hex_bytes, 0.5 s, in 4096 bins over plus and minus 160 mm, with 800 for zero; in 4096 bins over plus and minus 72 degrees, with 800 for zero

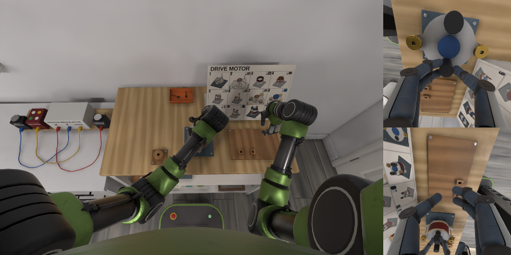R 322 715 380, 0 100 0, 22 0 -98, 20, tips 0 -19 145, 12 18 147, -12 18 146. L 73 762 391, 0 100 1, -6 -1 100, 18, tips 0 18 145, 12 -16 146, -12 -17 147. Base. Head 0 62. Camera 1755, 0 88 47, 100 0 0

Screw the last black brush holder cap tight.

800800800800800800D758008008008008008008008008007FC8098008068009ECF9E800800800800800800800800800800800800800800
